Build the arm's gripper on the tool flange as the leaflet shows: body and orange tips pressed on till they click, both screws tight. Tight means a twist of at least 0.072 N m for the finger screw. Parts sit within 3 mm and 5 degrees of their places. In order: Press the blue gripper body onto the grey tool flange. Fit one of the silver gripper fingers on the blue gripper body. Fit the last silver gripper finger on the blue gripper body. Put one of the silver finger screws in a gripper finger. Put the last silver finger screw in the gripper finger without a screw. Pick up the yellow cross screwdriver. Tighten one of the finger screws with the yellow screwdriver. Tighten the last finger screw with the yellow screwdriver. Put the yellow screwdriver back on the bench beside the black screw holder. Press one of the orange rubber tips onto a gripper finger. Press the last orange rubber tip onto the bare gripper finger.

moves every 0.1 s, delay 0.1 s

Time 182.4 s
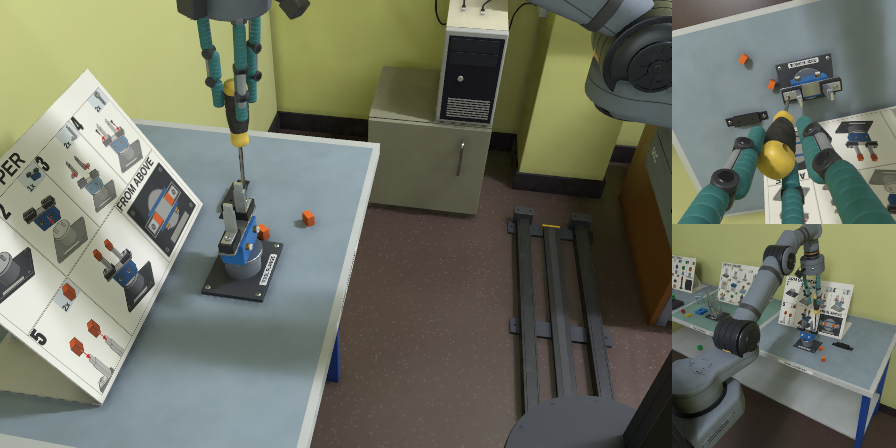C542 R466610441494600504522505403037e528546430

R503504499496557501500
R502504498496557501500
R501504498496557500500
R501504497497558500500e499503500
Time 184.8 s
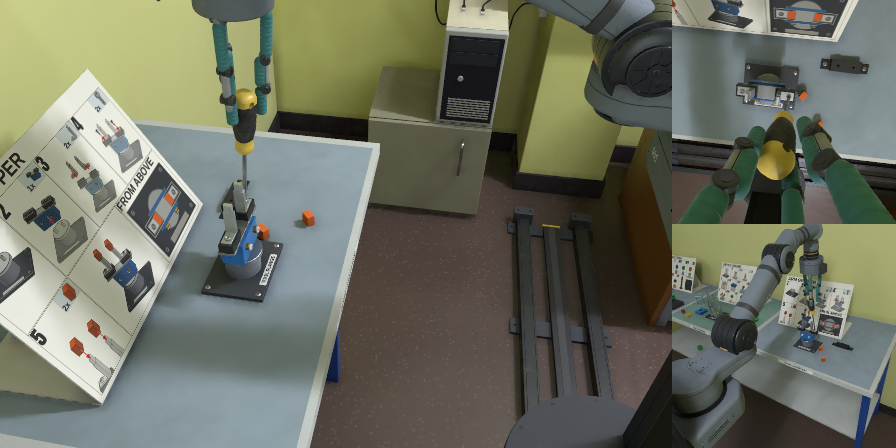C542 R467610438496600499438498578037e527545429

R498504501500519500500
R497504501499531500500
R497504501499536500500
R497504501499533500500
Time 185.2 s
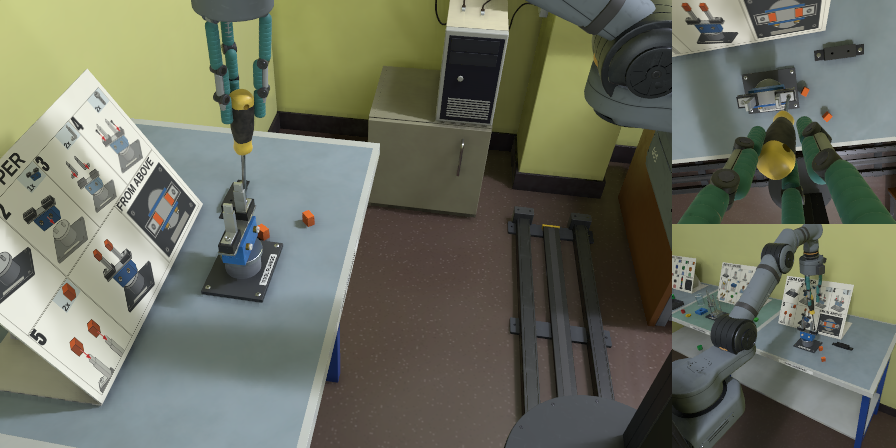C542 R467610438495600498466500594037e527545428

R498504501500519499500
R499504502500507499500
hold
hold
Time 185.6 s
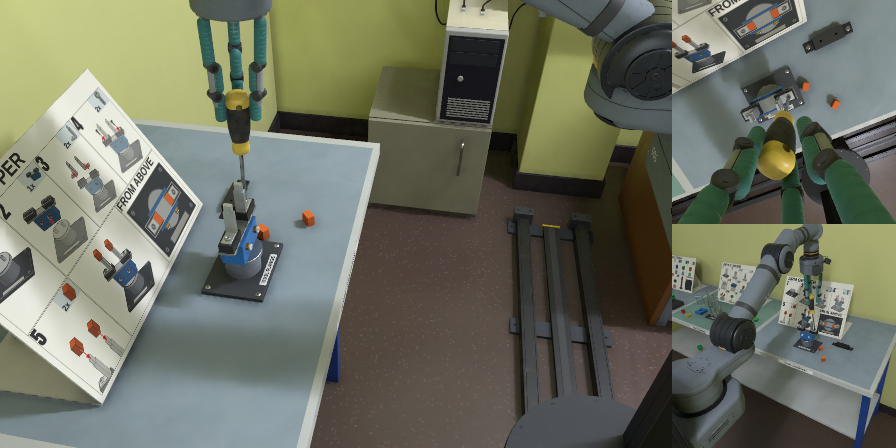C542 R466610438495600498489501599037e527545428

hold
hold
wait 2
R500502501501494499500
R500500501502489499500
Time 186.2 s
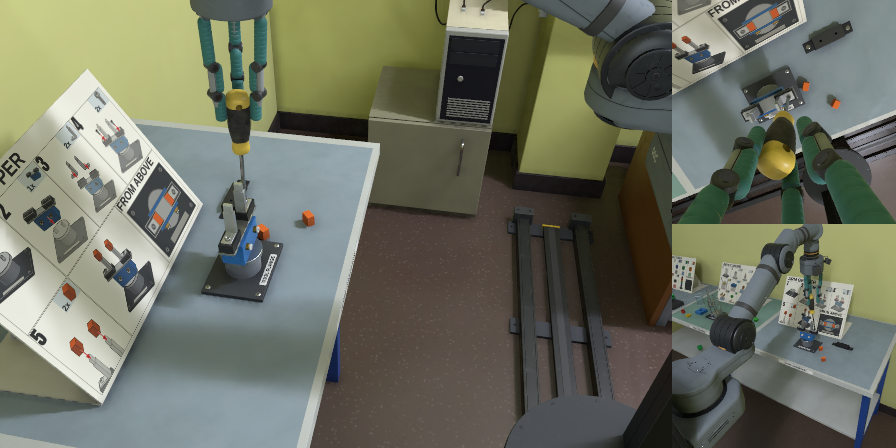C542 R466610438495600498489501599037e527545428

R501498500501492500500
R501495500
R501492500
R501491500500499500500
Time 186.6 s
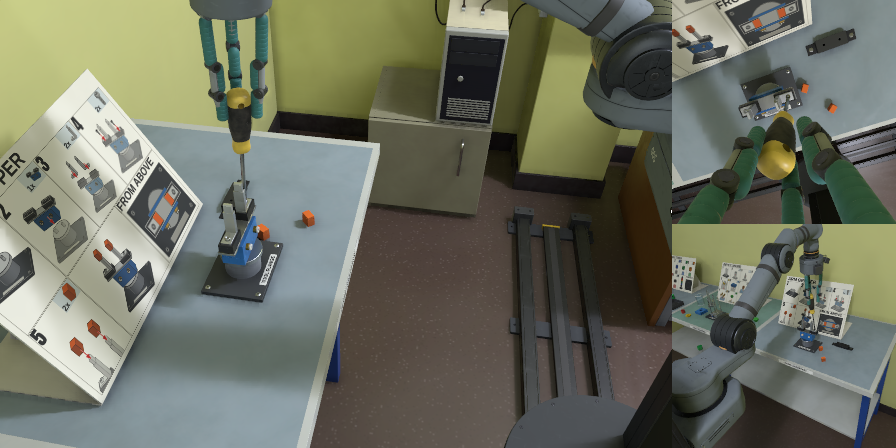C542 R467609438495600499479500598037e527545428

R504494503501494501500
R510496508501487504500e523472511
R517496515501479507500e539463520
R523496521502473510500e548461524
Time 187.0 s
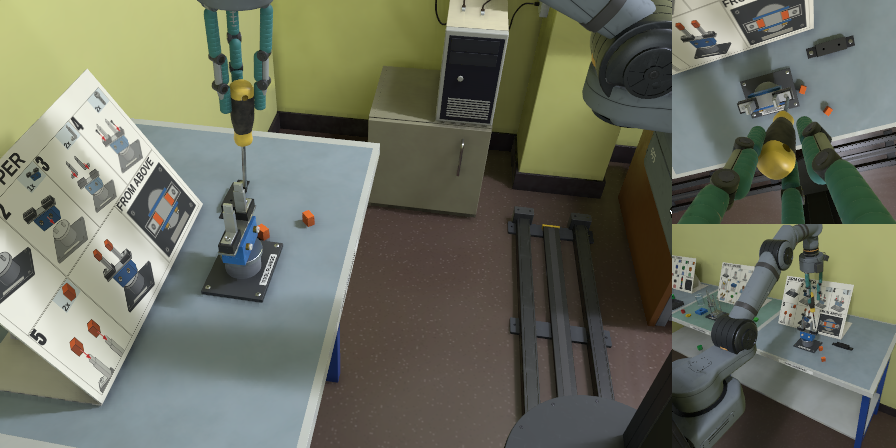C542 R468607439493600500469498595037e531540429

R526499526503468513500
R528503530505465515500
R526508534506466517500
R519515537506470520500
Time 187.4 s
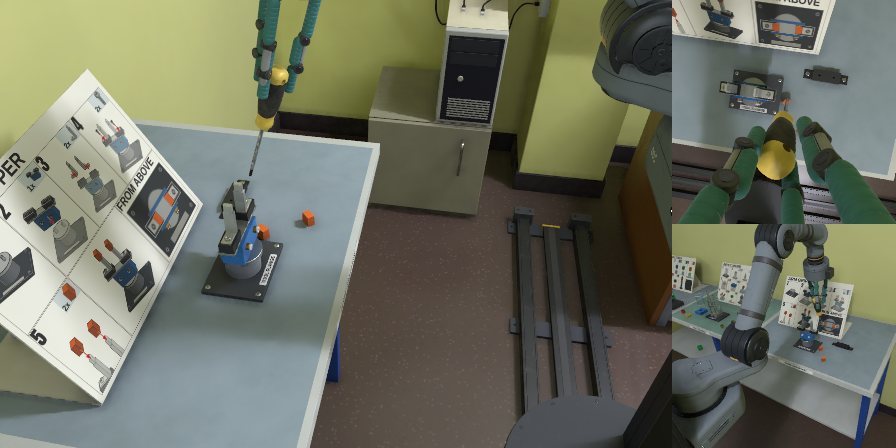C542 R479607450474597498432483571037e554524440

R513520538506474521500
R507523535507481519500
R502524532507487517500
R499524529507490516500
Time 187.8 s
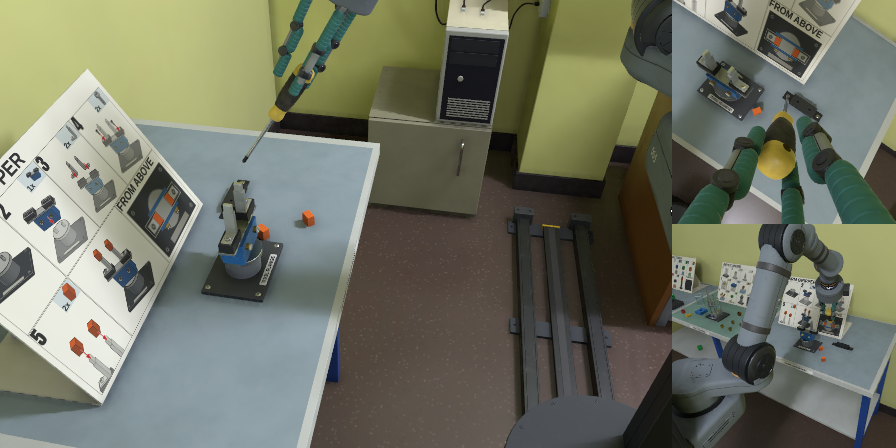C542 R485615465449586493420455538037e571522454

R497525529507490516500
R495528531508490517500
R493531531509491518500
R489536531510492520500
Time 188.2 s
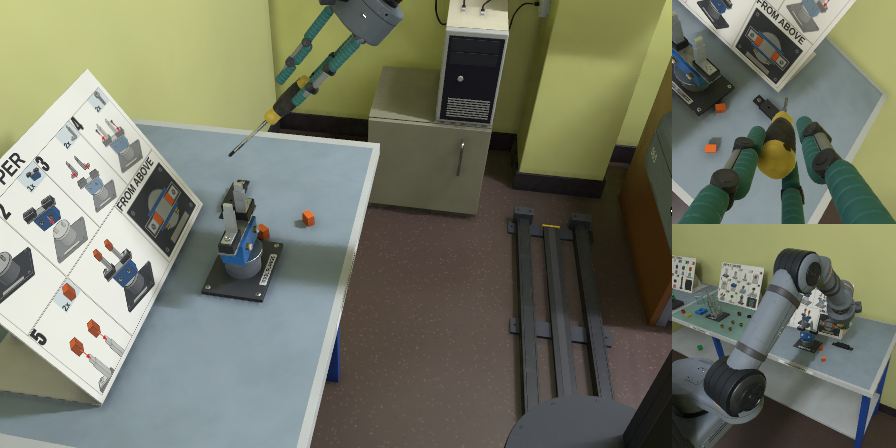C542 R484627478432573494428434520037e579539465

R484542533509492522500e505578523
R480546535507494522500
R474549538506497522500
R476548531504499519500
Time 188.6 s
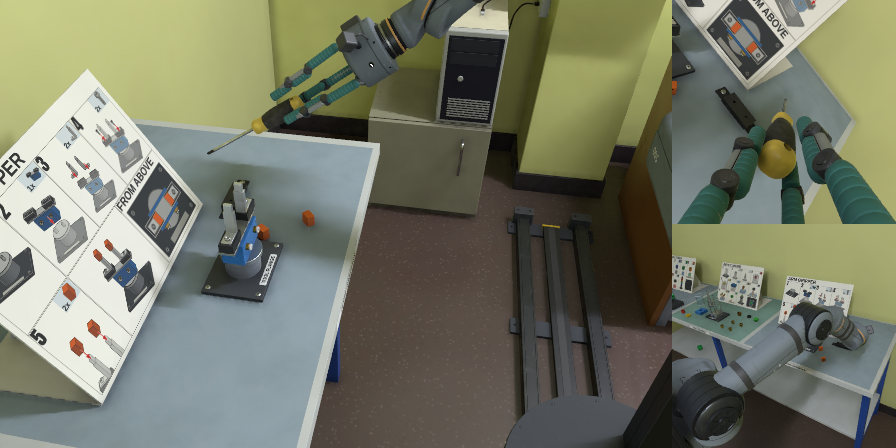C542 R477644492415552493448415503037e582572474

R478543524502500517500e484575518
R480538519502501514500e482561512
R483532515502501510500e486553505
R490521509501501507500e491537500
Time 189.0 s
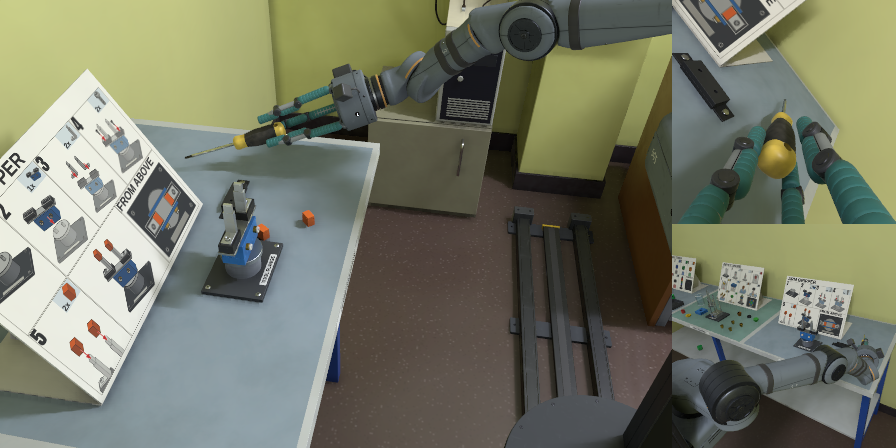C542 R468664503405530492470405499037e577606483

R497512503
R499504501
R500501500
hold
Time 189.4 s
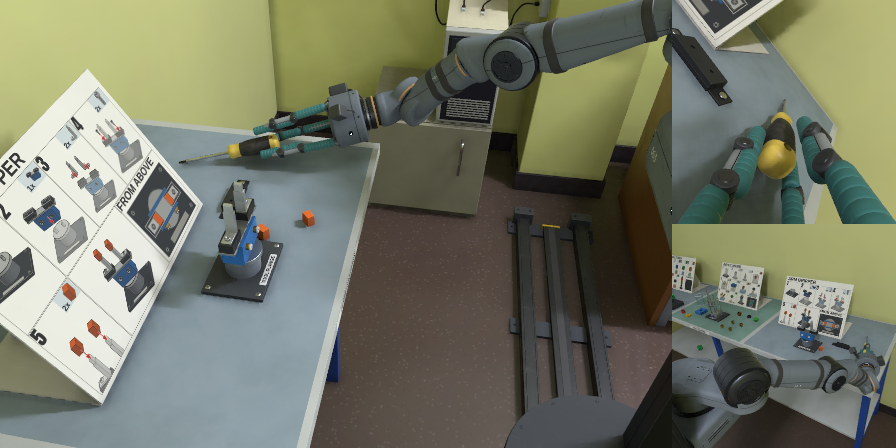C542 R465671505403524493476403498037e574616483

hold
hold
hold
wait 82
R502507501
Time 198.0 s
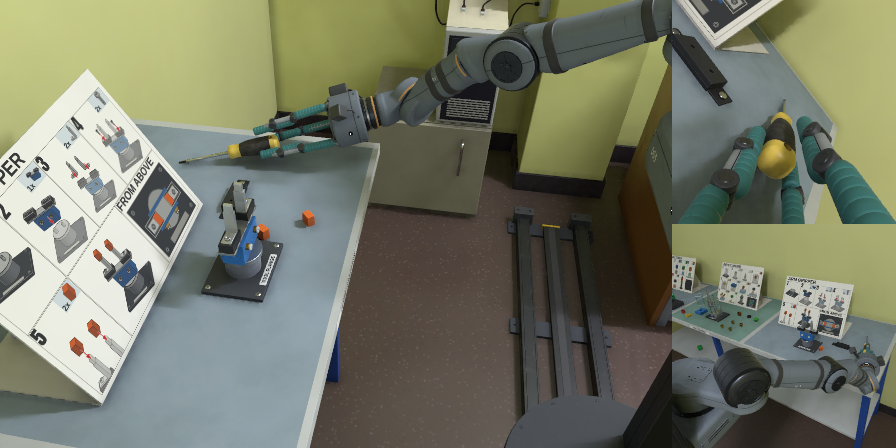C542 R465671505403524493476403498037e574616483

R503513501
R502513500
R500509500
R500505500
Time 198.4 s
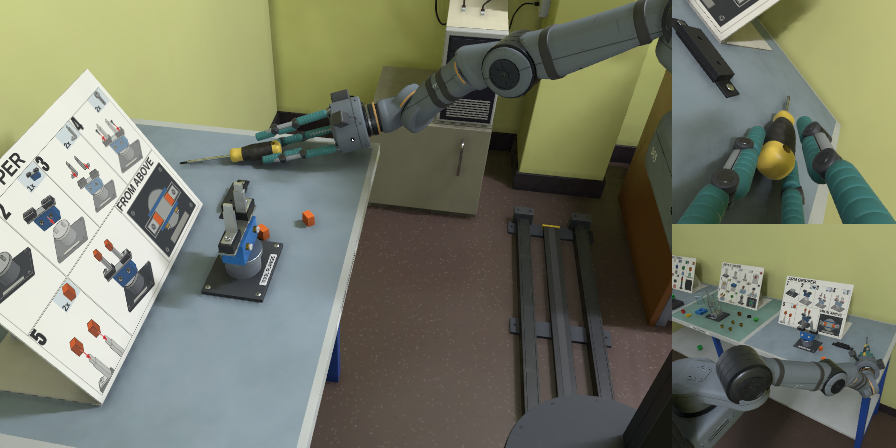C542 R466675505403524493476403498037e574620483

R500502501500501500514
R500501501500501499505
R500499501500500499508
hold
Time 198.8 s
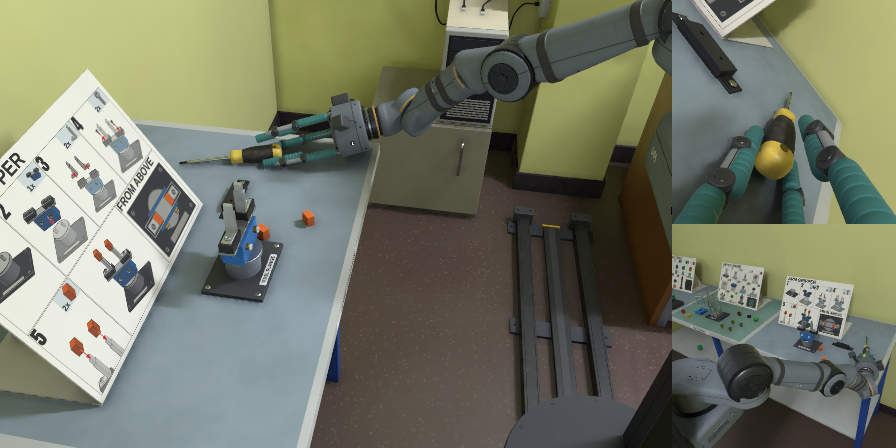C542 R466676506403524494476403499042e573620482

R501498501
R506497501
R513494501
R522489501
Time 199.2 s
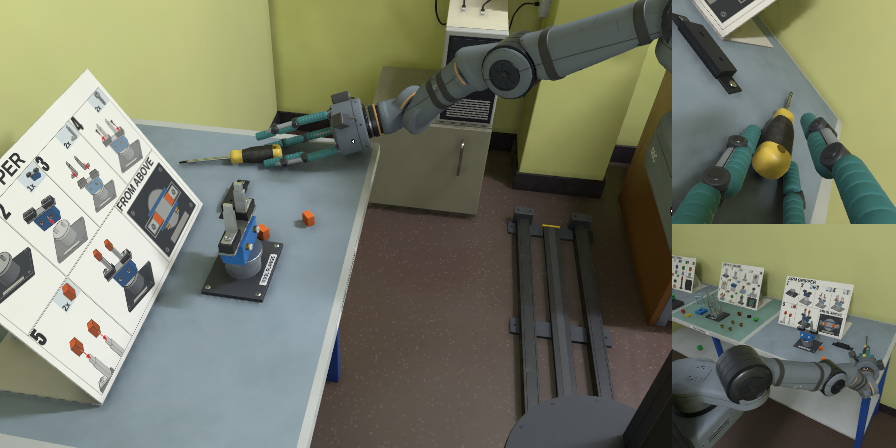C542 R467675506403524493476403499047e574619483

R528485499500500499500
R525484493501499493500
R517485483501499487488
R510491473500499481500
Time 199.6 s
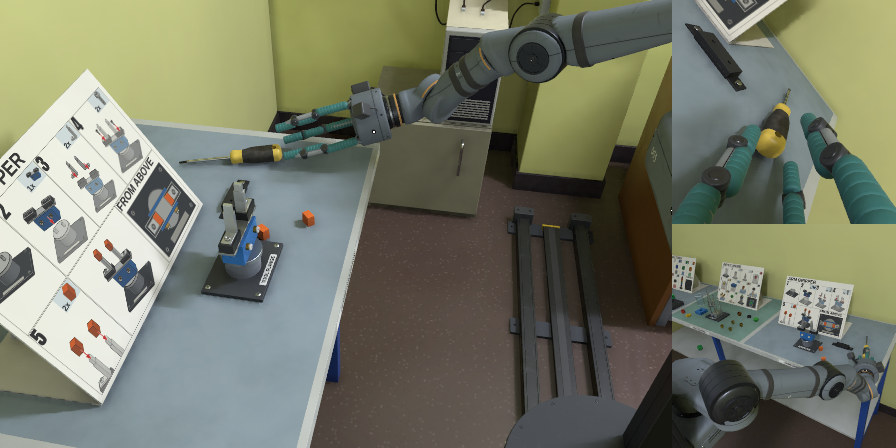C542 R477670505404529494471404498047e584610483

R507499466500499476500
R505501464500497473500
R505500463497495474500
R504498464491490478500
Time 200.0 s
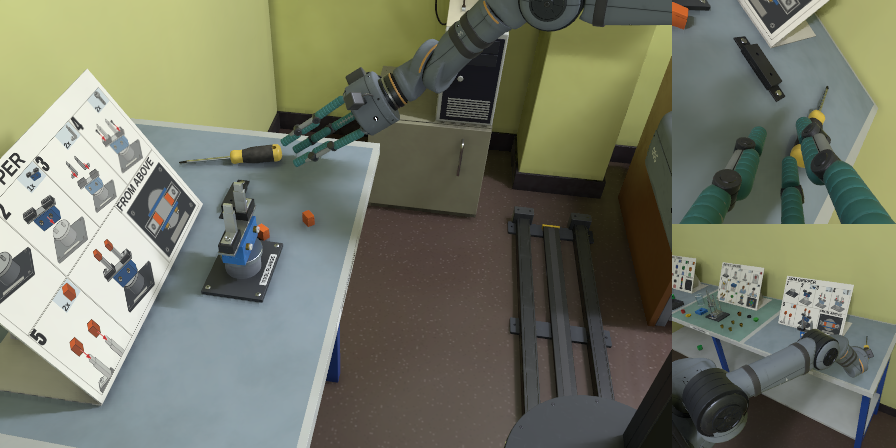C542 R481667492419558493442418497035e579584476

R505498463484485481500e461470514
R507500463486488477500e459475504
R511501464493494471500
R508500463503500470500
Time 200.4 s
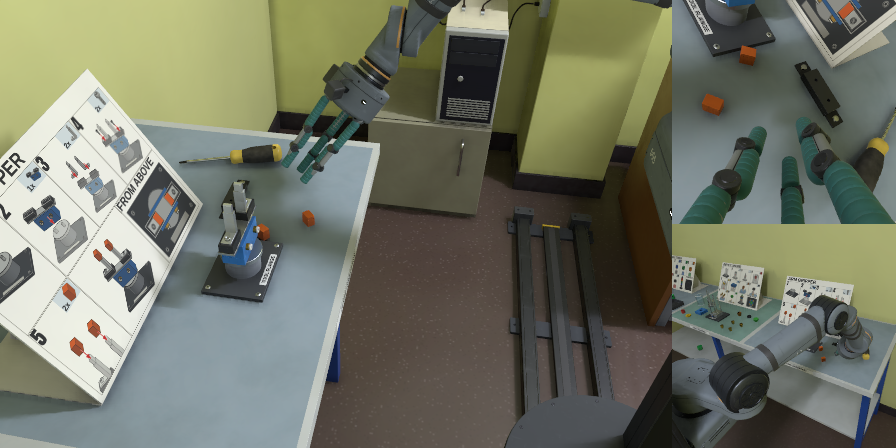C542 R484667477443577471420440498035e563568479

R507502466512503470500
R507502470517504472500
R506504474520504474500
R505506479519503479500
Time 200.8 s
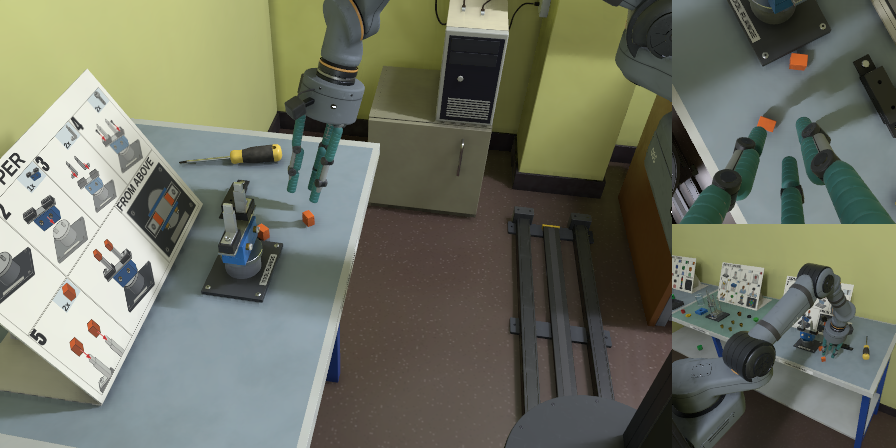C542 R488667462479596482403478497035e542554462

R502507487513501487500
R502507495506500493500
R502504499
hold
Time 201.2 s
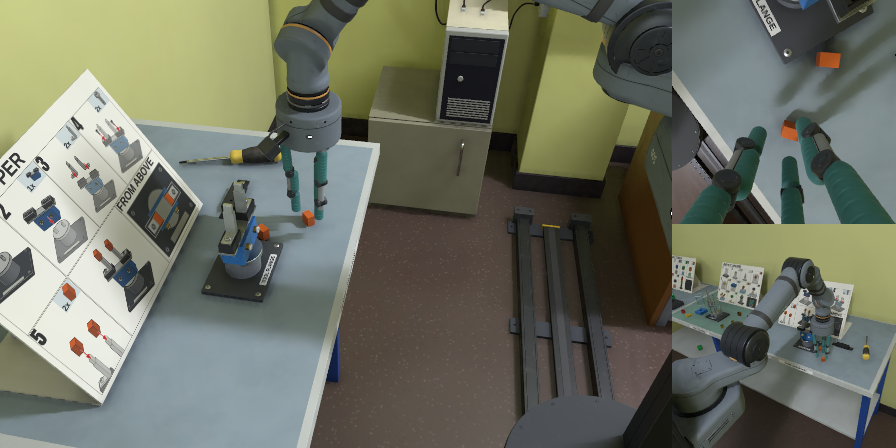C542 R489670456499600500400499497035e531555447

hold
hold
hold
R500505500
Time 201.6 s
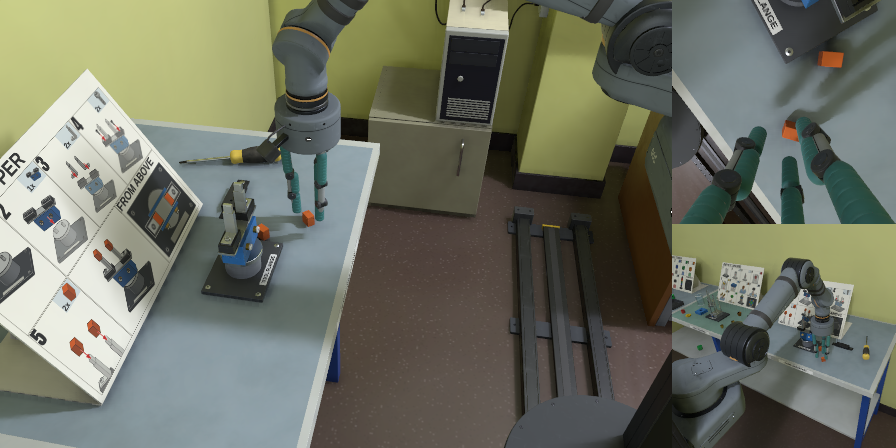C542 R489670456500600500400500497035e530555446

R499511500500499500500
R498515499500498500500
R498515498500498500500
R499511498
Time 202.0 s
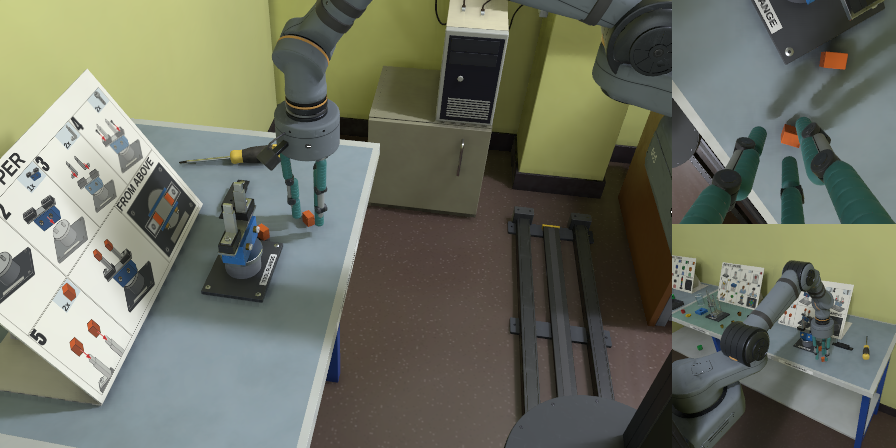C542 R489674456500600500400500495035e529558446

R500506500
hold
hold
hold
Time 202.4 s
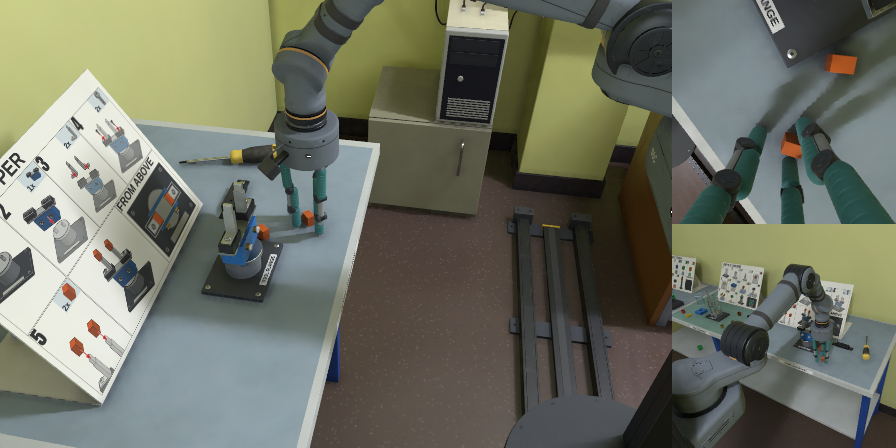C542 R489678456500600500400500494035e528561446

R500500499500500500475
hold
hold
hold
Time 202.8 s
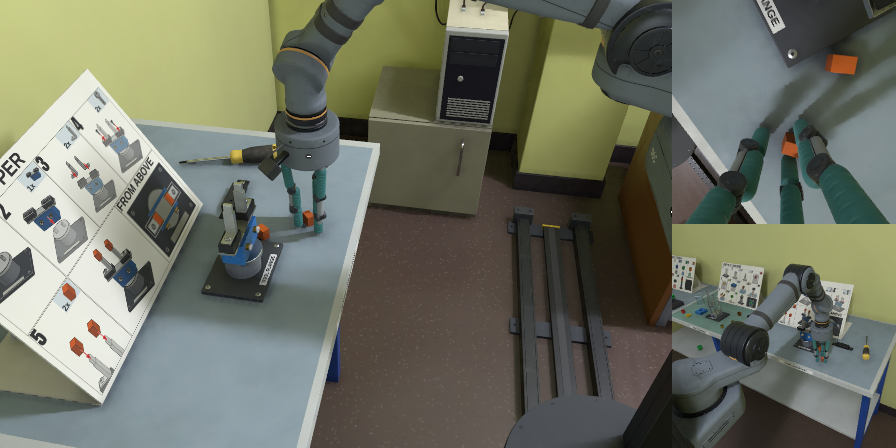C542 R489677455500600500400500494025e528561446

hold
hold
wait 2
R500499500500500500490
R500495500
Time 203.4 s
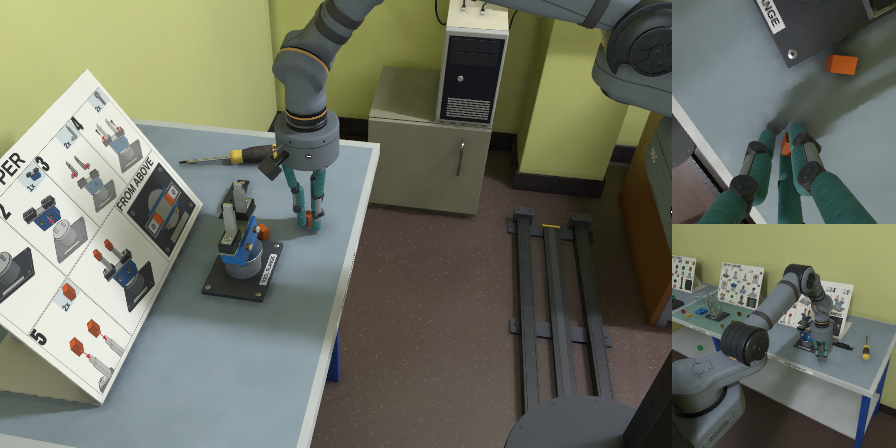C542 R489677455500600500400500494017e528561446

R500490500
R500484500
R501481500
R500487501
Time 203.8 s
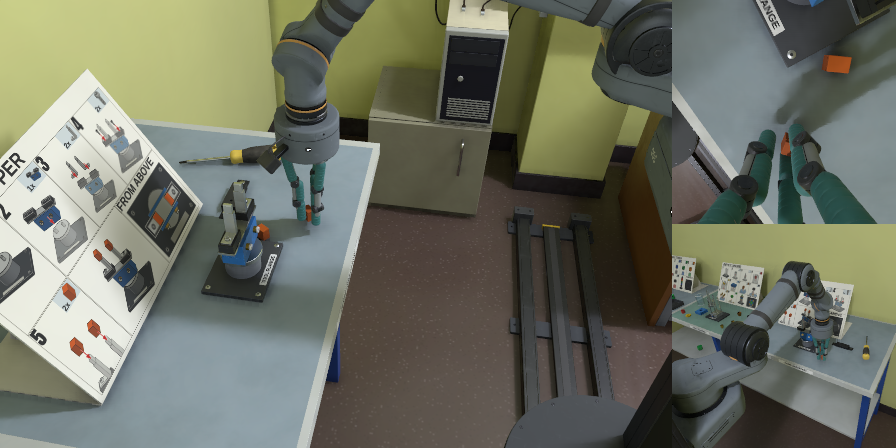C542 R489673455500600500400500494016e529558446

hold
R500501500
hold
R500499499500499500500
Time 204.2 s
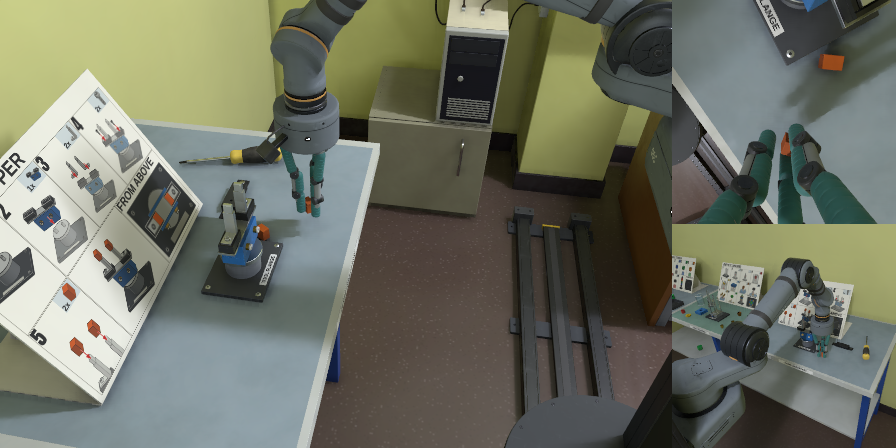C542 R489670456500600500400500494016e530555446

R499493499
R497486497500498500500
R495473494500496500500
R493462490500494500500
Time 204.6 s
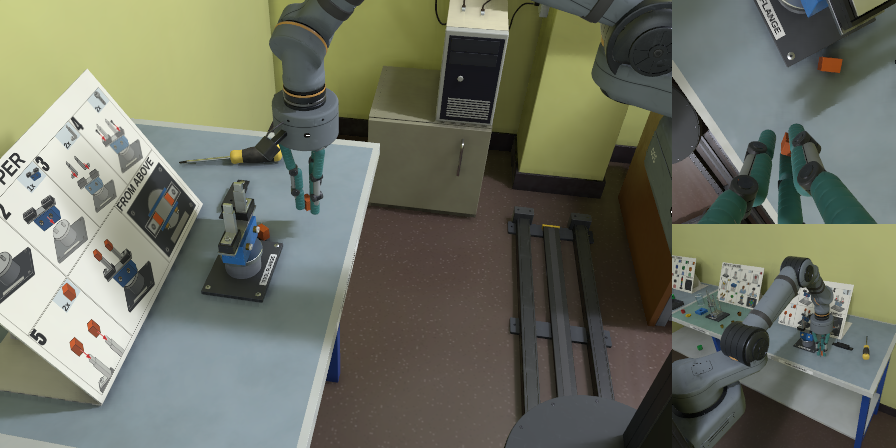C542 R488667455500600500400500493016e531553445

R491454487500493499500
R489452486500492499500
R487455483500489499500
R485461479500485499500
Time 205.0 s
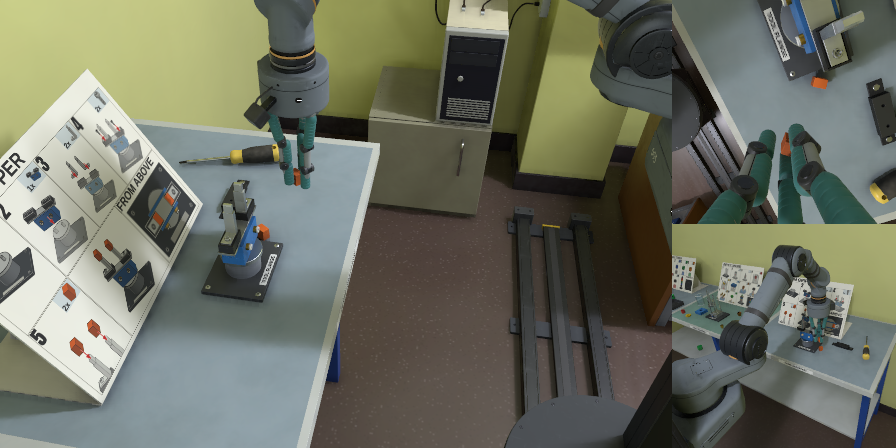C542 R484648450500600500402500482016e534544440

R479472472500477499500
R473482465500471499500
R469492459501469500500
R469497459501471500500
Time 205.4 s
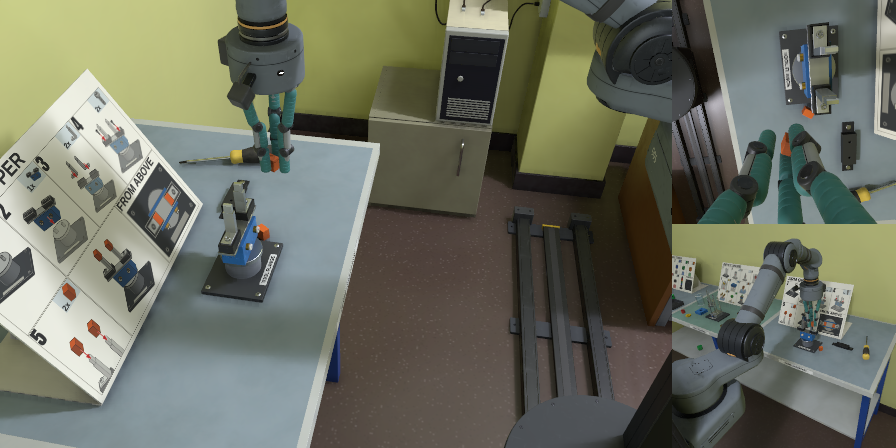C542 R475635438501600500413501451016e531543431

R474502466500478500500
R480505475500485500500
R488507487500492501500
R495506495
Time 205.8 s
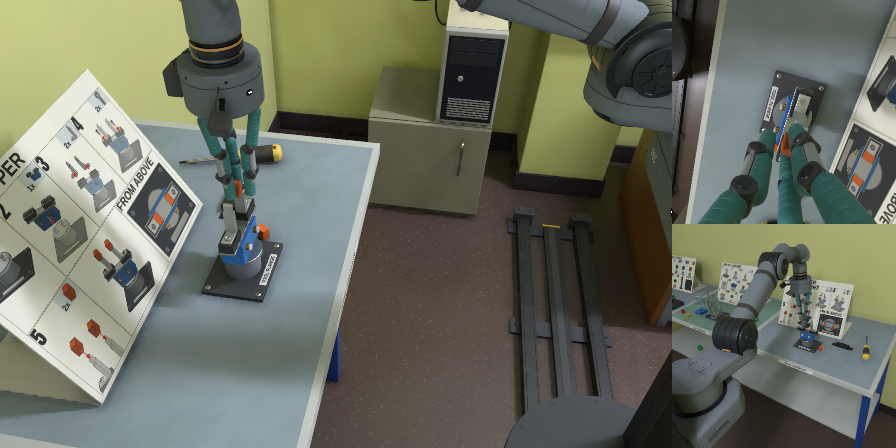C542 R464635423501600501434502425016e522554420

hold
R500501500
hold
hold
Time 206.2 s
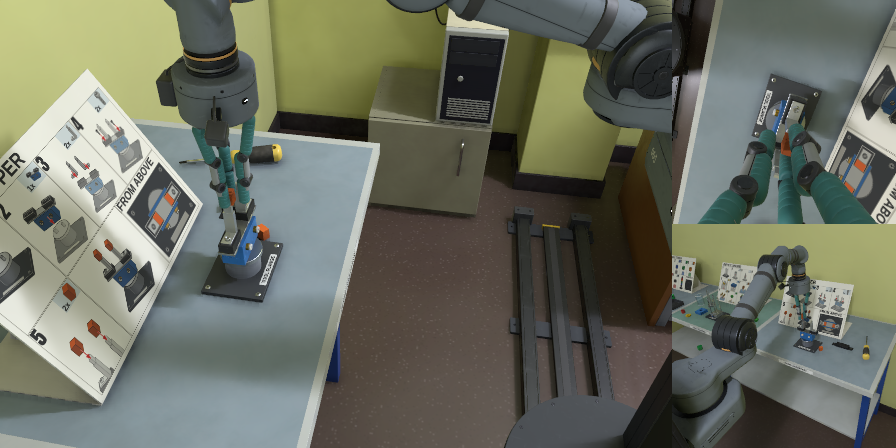C542 R463636422500600501436501423016e522556419

R500501501500501500500
R499501502
R499502502500501500500
R499504500
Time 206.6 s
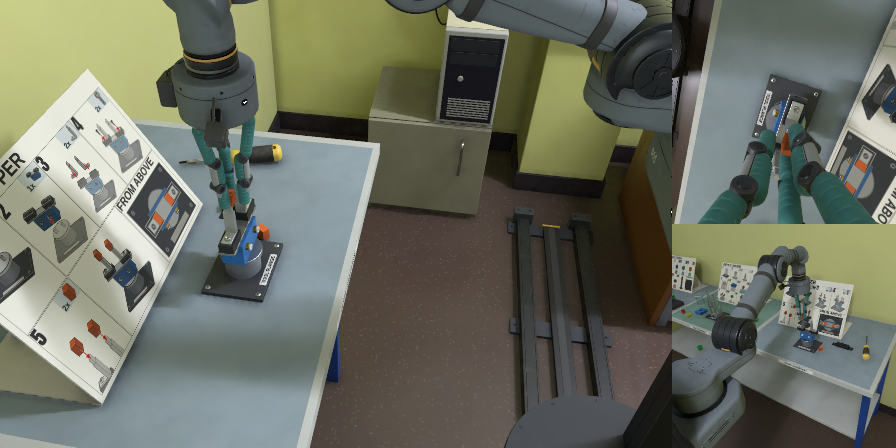C542 R463637422500600501435501424016e521556420

R499504500
R499503500
R500503500
hold
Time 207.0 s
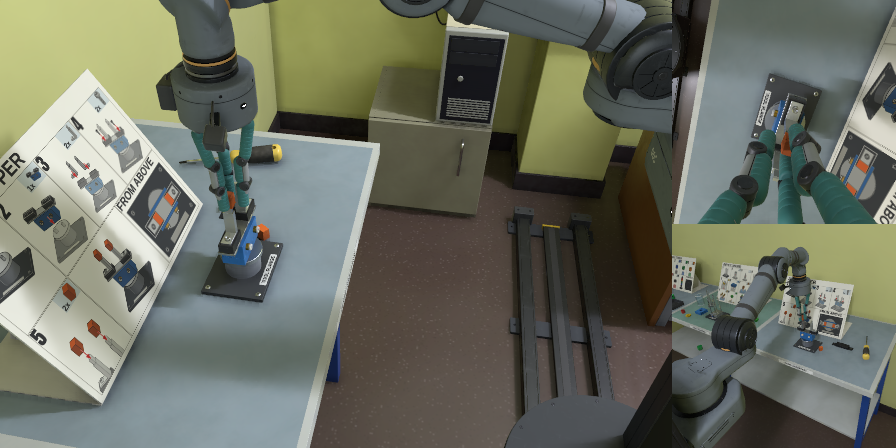C542 R463638422500600501435501424016e521557420

R500502500
hold
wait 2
R499505500
R499509500
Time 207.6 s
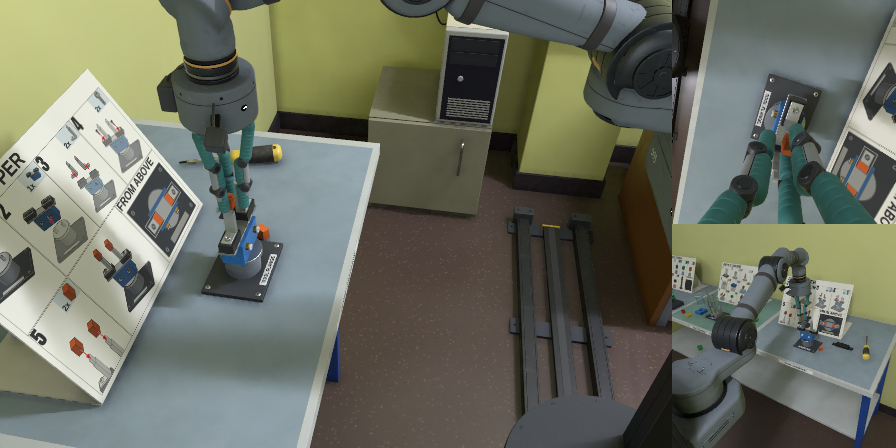C542 R463639422500600501435501424016e521557420

R499512500
R499512500
R499511500
R499507500
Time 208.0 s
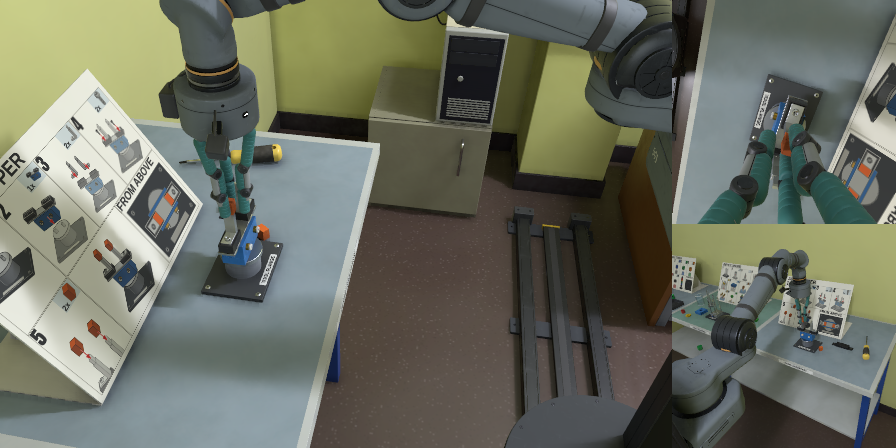C542 R463641422500600501435501424016e521558420

R499503500
R499499500
R499498500
hold
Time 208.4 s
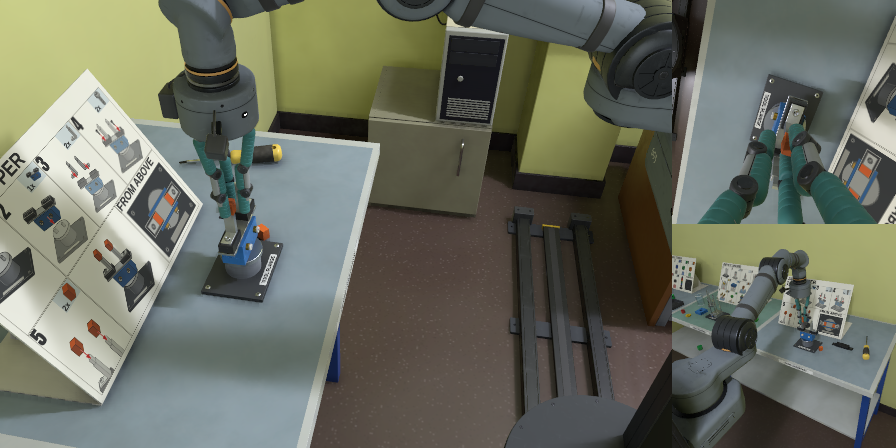C542 R463641422500600501435501424016e521558420

hold
hold
R498497500
hold
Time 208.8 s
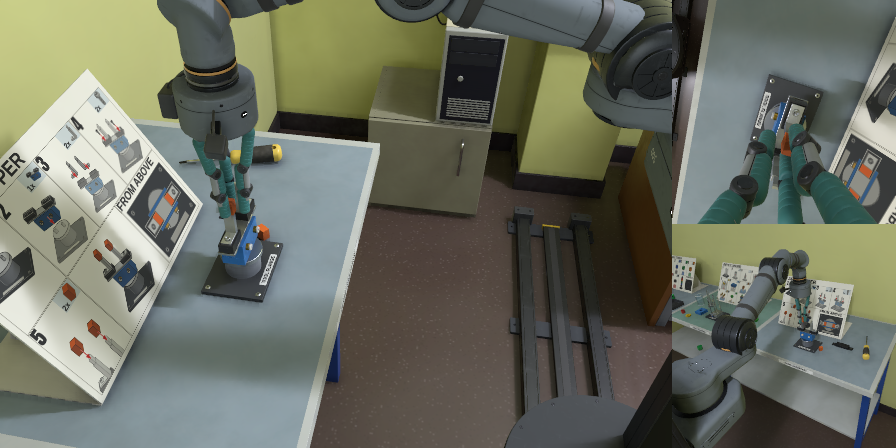C542 R463641422501600501435501424016e521558420

hold
R499498500
R499499500500500501515
hold
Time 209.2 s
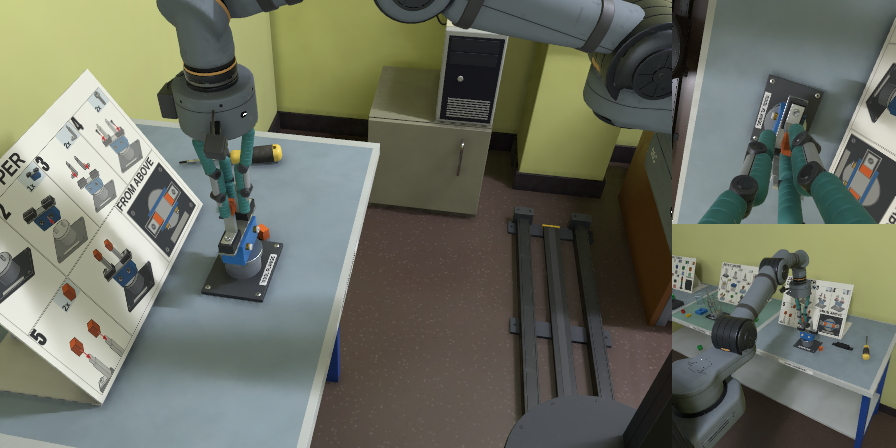C542 R463641422501600501435501424016e520559420

hold
hold
hold
hold
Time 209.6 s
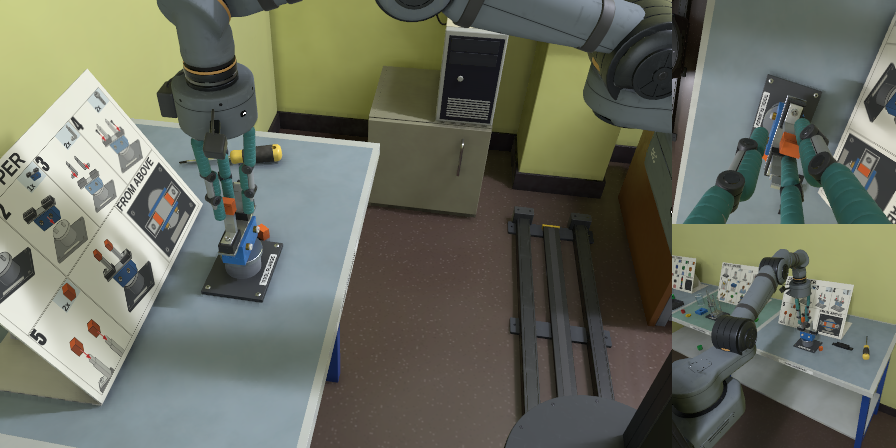C542 R462641422500600501435501424031e521558420

hold
R501494500
R501485500
R501473503499499500500
R501465507498497500500
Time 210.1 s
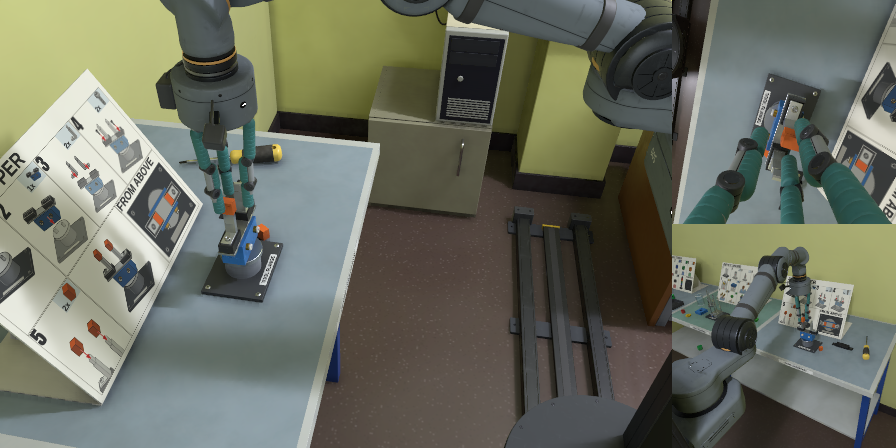C542 R463636423500600501435501424031e521557420

R503468519496492501500
R504478532494486502500
R506489547491481503500
R507498555489478505500
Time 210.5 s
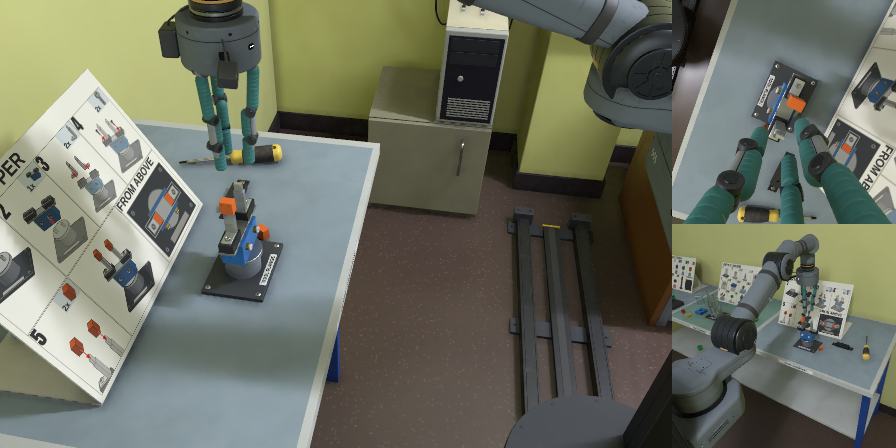C542 R463624433497600494448493415031e523553426

R507507551489479506500
R506516540491483505500
R504532524495489504500
R502546511498494502500
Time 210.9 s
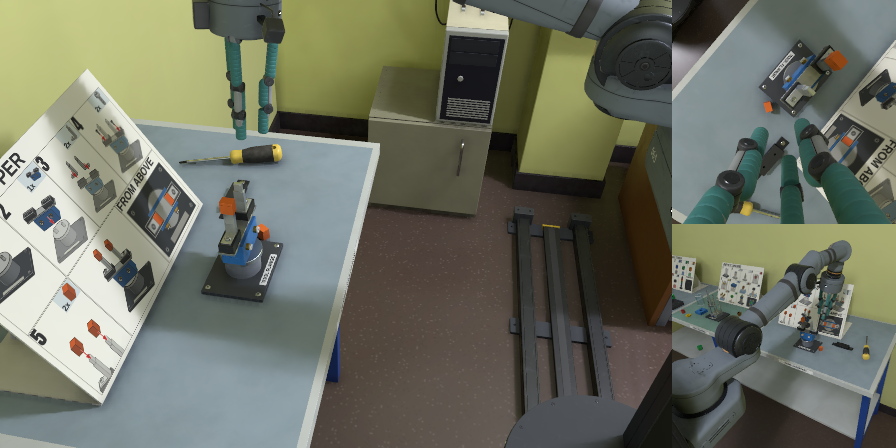C542 R466629453494597478474477406031e525562446

R500553502
R499557499
R499555498
R499547498
